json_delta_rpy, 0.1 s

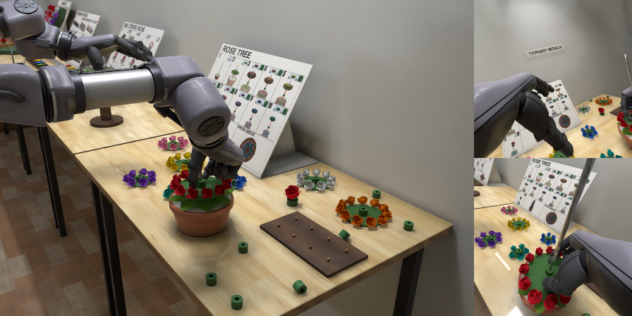R 485 -158 101, -17 34 -93, 93 36 -3, 17, tips 15 25 124, 22 69 125, 5 44 74, -11 41 66, -27 37 59. L 462 115 257, 45 -49 -75, -82 11 -56, 96, tips 15 12 123, 26 -105 124, 5 -106 125, -16 -106 122, -40 -102 103. Base. Camera 118 -824 468, 51 76 -39, 83 -56 0

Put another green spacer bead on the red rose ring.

{"right": {"position": {"x": 1.0, "y": -1.3, "z": 11.5}, "grip": 0.18}}
